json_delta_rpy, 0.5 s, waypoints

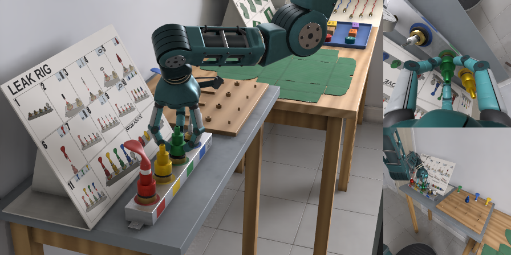R 419 112 61, 0 0 -100, -2 100 0, 30, tips 0 -22 152, 20 12 152, -21 12 152. Base. Camera 262 1167 605, 11 -90 -43, -99 -12 0

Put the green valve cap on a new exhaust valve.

{"arm": {"position": {"x": 0.8, "y": -0.1, "z": -2.9}, "rotation": {"roll": 0.0, "pitch": 0.3, "yaw": 33.3}, "grip": 0.29, "thumb": {"thumb_x": 0.0, "thumb_y": -7.9, "thumb_z": 0.2}, "index": {"index_x": 5.1, "index_y": 2.6, "index_z": 0.0}, "middle": {"middle_x": -4.7, "middle_y": 2.4, "middle_z": 0.0}}, "base": {"forward": 0.6, "left": 0.0, "turn_left": 0.0}}
